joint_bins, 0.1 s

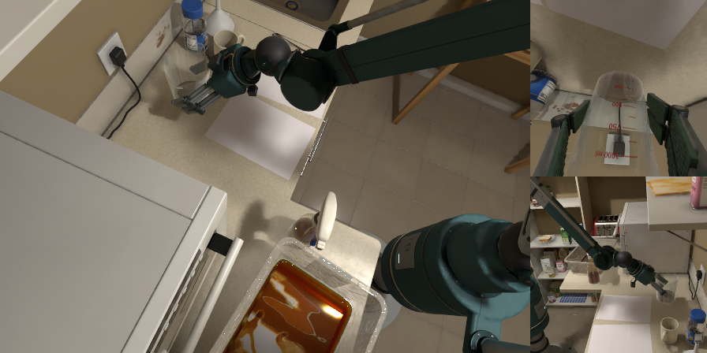R joints 10 29 140 17 47 -30, 971 -96 111, 71 10 -70, -20 98 -6, 115. Torso joints 180. Camera 637 363 858, 4 -38 -93, -91 -39 12

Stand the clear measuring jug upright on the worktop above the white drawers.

128 133 131 124 126 134 164 128
